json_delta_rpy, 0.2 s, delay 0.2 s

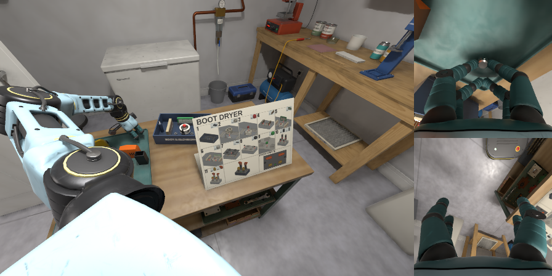R 382 -260 313, 0 0 -100, 0 100 0, 112, tips 19 -66 131, 19 66 131, -19 66 131, -19 -66 131. L 269 694 23, 17 2 -99, -9 100 0, 13, tips 18 14 131, 19 -15 131, -19 -6 128, -19 7 128. Base. Head 42 48. Camera 110 54 606, 50 45 -74, 67 -74 0

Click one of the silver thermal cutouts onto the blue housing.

{"left": {"position": {"x": 0.5, "y": -0.1, "z": 6.6}, "grip": 0.00}}
